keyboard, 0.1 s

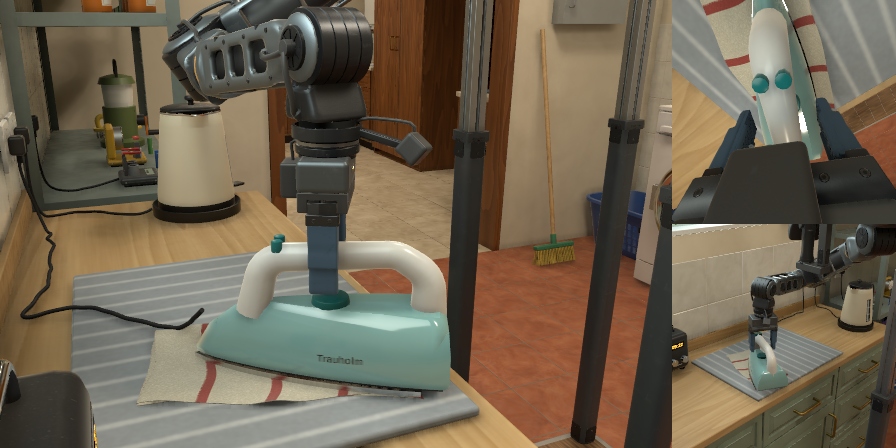R -9 241 606, 0 100 1, 10 -1 99, 70. Camera 370, 0 30 95, 100 0 0

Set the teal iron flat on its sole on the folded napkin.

> d1 r16
